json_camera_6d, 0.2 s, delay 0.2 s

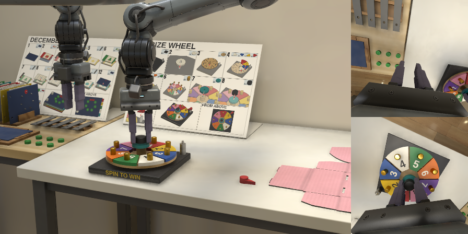R -86 49 1213, 1 97 24, -99 4 -13, 27. L -290 -34 1405, 1 97 24, 91 9 -40, 29. Base. Camera 421, -1 -97 -24
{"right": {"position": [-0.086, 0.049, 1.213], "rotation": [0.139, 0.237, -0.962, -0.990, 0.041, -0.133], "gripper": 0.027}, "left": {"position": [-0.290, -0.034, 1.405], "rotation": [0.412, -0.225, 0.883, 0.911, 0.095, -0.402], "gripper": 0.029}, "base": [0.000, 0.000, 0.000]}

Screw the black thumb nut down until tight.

{"right": {"position": [-0.086, 0.047, 1.214], "rotation": [0.137, 0.237, -0.962, -0.991, 0.040, -0.131], "gripper": 0.042}, "left": {"position": [-0.291, -0.034, 1.406], "rotation": [0.412, -0.225, 0.883, 0.911, 0.095, -0.401], "gripper": 0.029}, "base": [0.000, 0.000, 0.000]}
